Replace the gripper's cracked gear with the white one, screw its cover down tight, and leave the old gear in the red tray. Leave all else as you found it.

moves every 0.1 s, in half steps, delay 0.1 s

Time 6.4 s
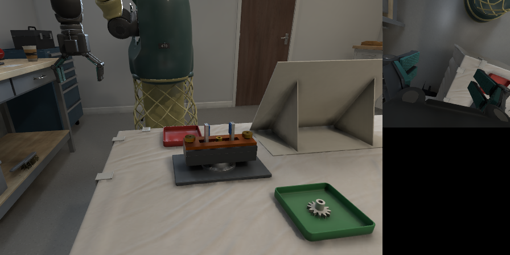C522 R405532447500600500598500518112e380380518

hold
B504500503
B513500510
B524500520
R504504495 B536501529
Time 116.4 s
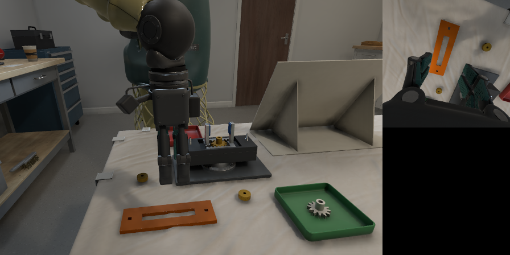C522 R489551348500600499486501599072e399440405

R539458553e507470510
R543466558e510476508
R541472559e513476505
R541480562e518476505
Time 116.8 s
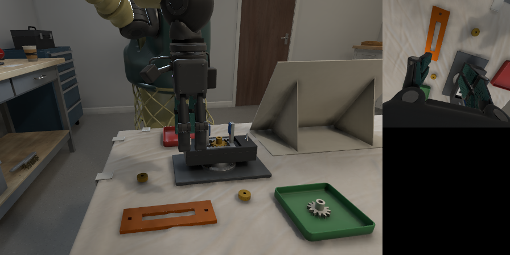C522 R497543359500600499486501599072e400433407

R542484563e519478503
R543492565e523482501
R543500565502500499495e527484501
R541508566e530486498
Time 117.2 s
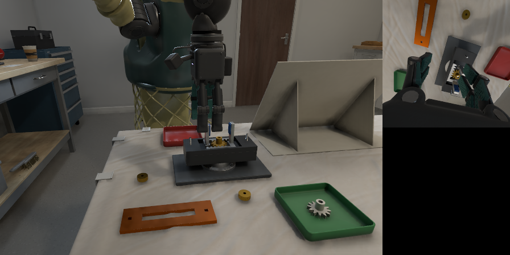C522 R506540374500600500486500599072e404428408

R539512566500500500495e532488497
R532512553e529492497
R524510537
R511504519
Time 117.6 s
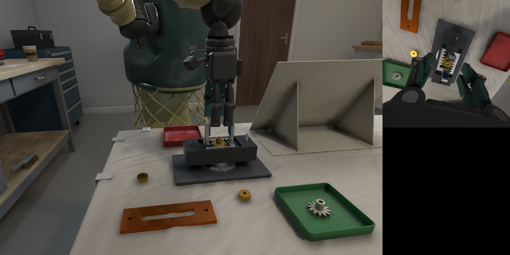C522 R514543386500600499487501599064e412425408

hold
hold
hold
R503508500500500500487
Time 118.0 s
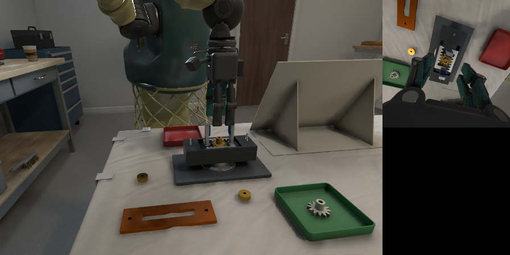C522 R515543388500600500487500599064e413425407

R502516499500500500472
R502522499
R500528497500500500480
R502530499
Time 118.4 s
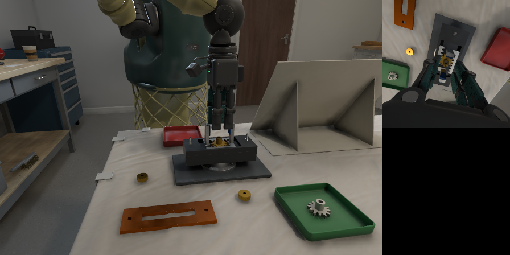C522 R515548387500600500487500599032e415426406

R502530499e508518490
R501530502
R500532503
R501526502500500500500
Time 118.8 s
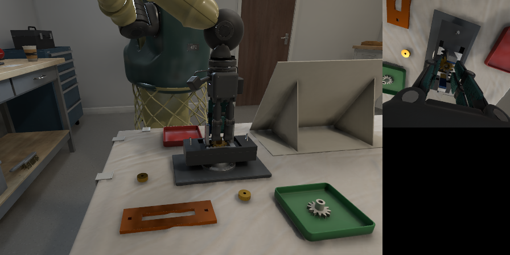C522 R515554387500600500487500599032e417429405

R501518502
hold
hold
hold
